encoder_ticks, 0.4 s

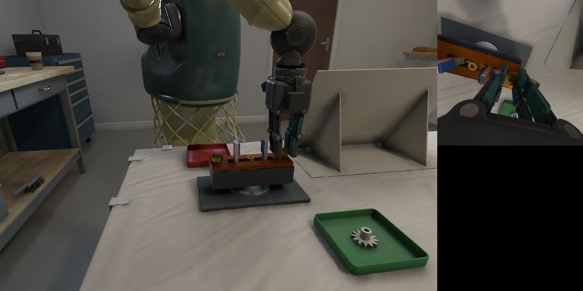R joints 125 26 34 106 -63 -49 76, 725 -151 110, 0 0 -100, 38 93 0, 21. Torso joints 591. Base. Camera 1126 -552 334, -80 47 -37, 51 86 -1
3469,2343,2435,3255,1333,1494,2914,21,591,0,0,2048

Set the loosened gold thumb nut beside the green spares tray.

3425,2394,2511,3255,1262,1430,2416,13,592,0,0,2048
